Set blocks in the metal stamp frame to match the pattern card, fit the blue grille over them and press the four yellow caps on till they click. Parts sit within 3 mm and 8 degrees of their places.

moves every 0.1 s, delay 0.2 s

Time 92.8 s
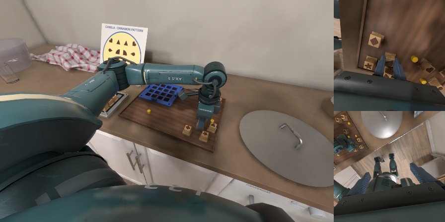C544 R572501268499600500579500439110e588474200 L534603336500600500532500595022e459554346 E537544

L500485500
L497473501
L484466504
L468467508
L453480511
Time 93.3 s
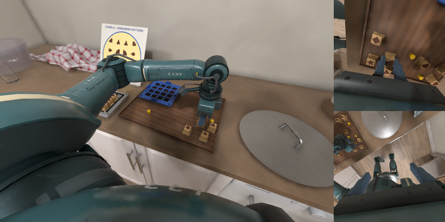C544 R572501268499600500579500439110e588474200 L533597336500600500532500595022e459551346 E537544

L445494514500501500500
L441500515
L441500515
L441500515
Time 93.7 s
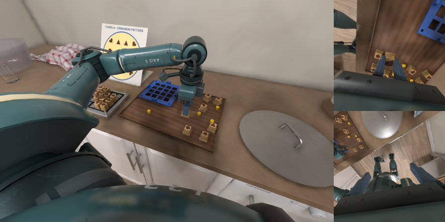C544 R572501268499600500579500439110e588474200 L515588340501600501533499595022e441547345 E537544

L441500514500501501500
L441500514
L441500515
L441500515
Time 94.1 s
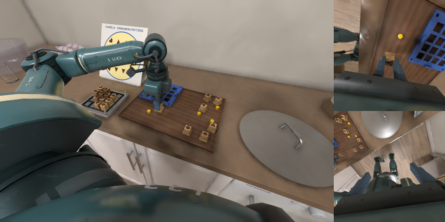C544 R572501268499600500579500439110e588474200 L489588347501600501534499594022e415544335 E537544

L441500515500501500500
L441500515
L441500516e476491466
L441500515e480493467
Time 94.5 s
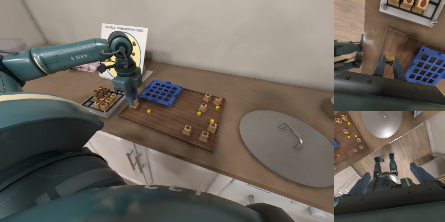C544 R572501268499600500579500439110e588474200 L464588354501600500534499594022e397539319 E537544

L441500515500501501500e484494471
L441500515e487494474
L443500515e491496480
L452502512
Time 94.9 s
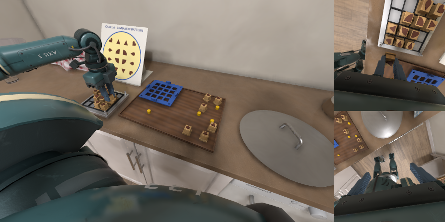C544 R572501268499600500579500439110e588474200 L438588361501600500535500594022e387535304 E537544

L464504509
L478504506
L489503503
L496503501
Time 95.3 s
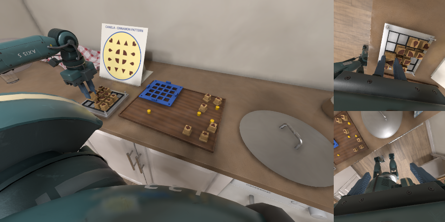C544 R572501268499600500579500439110e588474200 L417589366501600500536500593022e385534298 E537544

L499504500
hold
L501501500
hold
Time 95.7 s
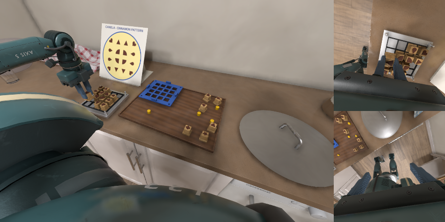C544 R572501268499600500579500439110e588474200 L414590367500600500535500593022e384534297 E537544

hold
hold
L501508501500501500500
L502516501
L501519501
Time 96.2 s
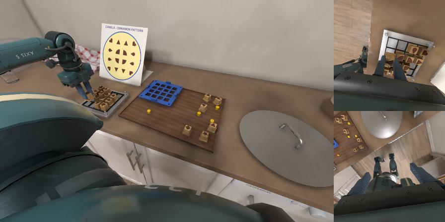C544 R572501268499600500579500439110e588474200 L414591367500600500536500593022e384534298 E537544

L500517500
L500513500
L500509500
L500507500
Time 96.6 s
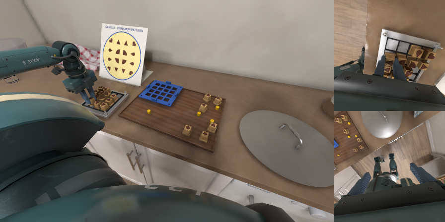C544 R572501268499600500579500439110e588474200 L415598367500600500536500593022e385534299 E537544

L500506500
hold
hold
hold
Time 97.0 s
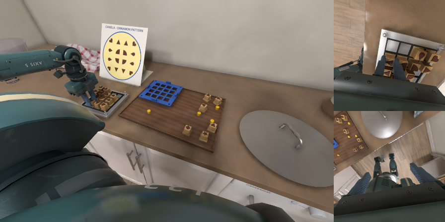C544 R572501268499600500579500439110e588474200 L415601367500600500536500593022e385534299 E537544

L500501500500500500510
L500501500500500501503
L501493500
L502479502
L515473501500502500500e501503503
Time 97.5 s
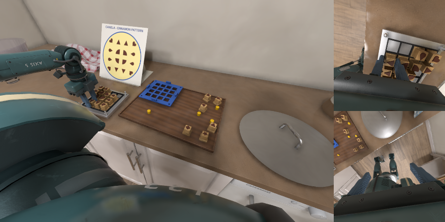C544 R572501268499600500579500439110e588474201 L415601367499600500536500593027e385533299 E537544

L538479501500504499500e505507513
L555489502500506500511e511509525
L562496503500507500500
L563500503500507500500
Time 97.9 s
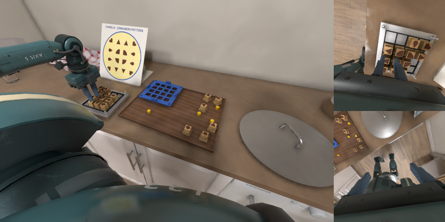C544 R572501268500600500579500439110e588474201 L423592367500600500539500592025e386535302 E537544

L563502502500507500500
L564502503500507499500
L564501503500507499500
L564501503500506500500
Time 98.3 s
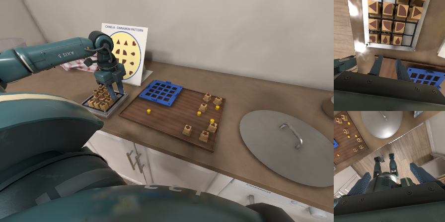C544 R572500268500600500579500439110e588474200 L450591368499600501548500587036e395539317 E537544

L564501503500507500500e544509536
L564501503500507499500
L563501503500507500500
L563501503500507500500
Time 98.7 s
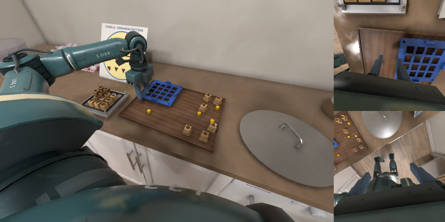C544 R572500268500600500579500439110e588474200 L478591369499600500557500582036e412544333 E537544

L563501503501507499500
L563501503501507499500
L563501502500507500500
L564501503500507500500
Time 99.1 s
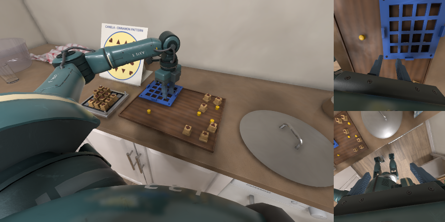C544 R572501268500600500579500439110e588474200 L505592370500600500565500576036e435547344 E537544

L564501503501507499500
L563501503501507499500
L564501504501507499500
L557503504501506499500
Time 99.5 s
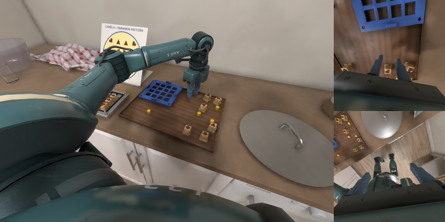C544 R572501268500600500579500439110e588474200 L533592371499600500573501568036e463547346 E537544

L544506503501504499500
L529508502
L515507502501501500500
L506505503
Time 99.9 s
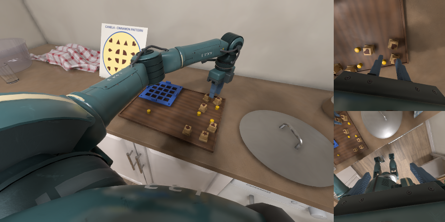C544 R572501268500600500579500439110e588474200 L557594371500600500578500562036e489545339 E537544

hold
L500501501
hold
hold
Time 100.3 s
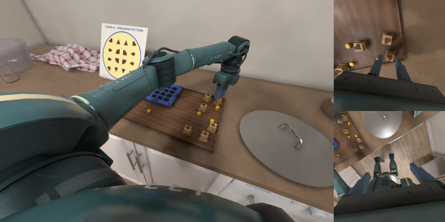C544 R572501268500600500579500439110e588474200 L561596372500600501579500561036e495545336 E537544

L501506501499500499500
L501512502
L501514501
L500513501
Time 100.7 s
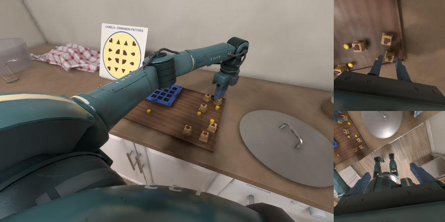C544 R572501268499600500579500439110e588474200 L561597372500600500579500561036e495545336 E537544

L500509500
L500504500500500500477
L500501500
hold
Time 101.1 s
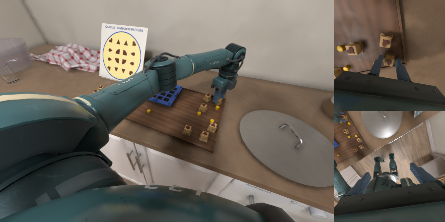C544 R572501268499600500579500439110e588474200 L562602372501600500579500561035e496548336 E537544

hold
L500498500
L500486500
L497473501500499500500
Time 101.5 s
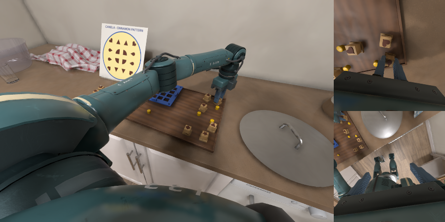C544 R572501268499600500579500439110e588474200 L562602372500600500579500561022e496548336 E537544

L483465501500498500500
L466468501500496500500
L450480502499495500500
L441494501499494500500
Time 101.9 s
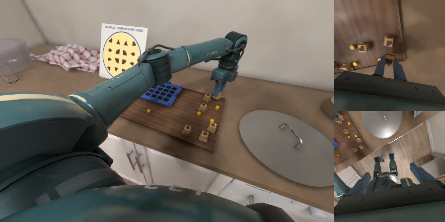C544 R572501268499600500579500439110e588474200 L557591373501600500578499563022e492544338 E537544

L438501501499493501500
L438501501499493501500
L437501501499494500500
L436501501499494500500
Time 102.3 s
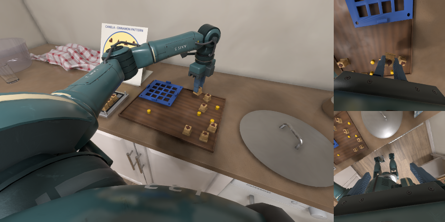C544 R572501268499600500579500439110e588474200 L532587374501600501572499570022e466544346 E537544

L437501502499493501500
L438501502499493501500
L438501501499494500500
L437501501499494500500
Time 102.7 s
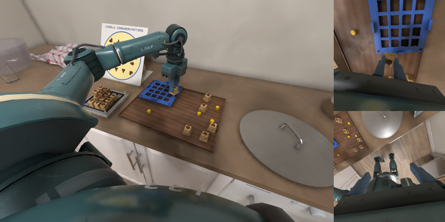C544 R572501268499600500579500439110e588474200 L505588375501600500564499577022e440545345 E537544

L438500502500493501500
L439500502500493501500
L439500502499494500500
L438501502499494500500
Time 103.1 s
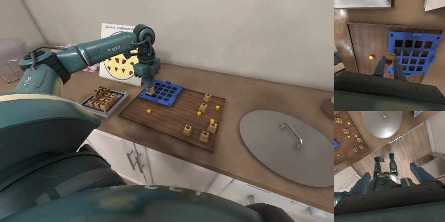C544 R572501268499600500579500439110e588474200 L478588376501600500557500582022e418544336 E537544

L438501502500494501500
L438500502500494501500
L438500501500493500500
L438500502500493500500
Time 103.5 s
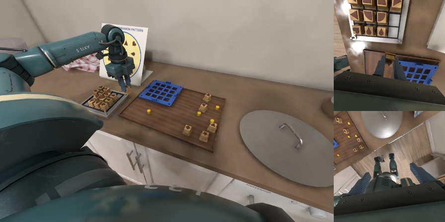C544 R572501268499600500579500439110e588474200 L451588377500600500549500587022e401541324 E537544

L438501502500494501500
L441501502500494501500e485496477
L450502501500495501500e490500484
L463503501500497500500e494499489
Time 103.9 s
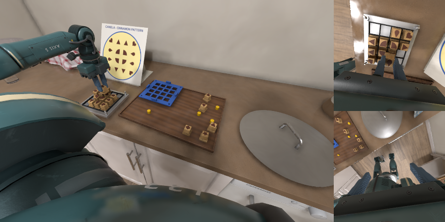C544 R572501268499600500579500439110e588474200 L424589378500600499540500592022e392537312 E537544

L477504501
L488504501500499501500
L496504500
L499503500
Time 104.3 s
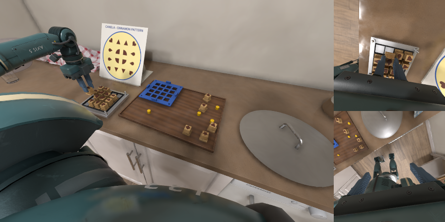C544 R572501268499600500579500439110e588474200 L410590379501600499536500593022e389536307 E537544

L500502500
hold
L501501500
hold
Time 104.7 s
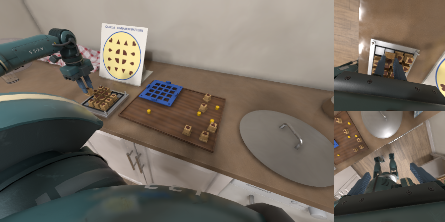C544 R572501268499600500579500439110e588474200 L409591379500600499536501593022e388536306 E537544

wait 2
L500504500501500499500
L500510499
L500514499
L500514500
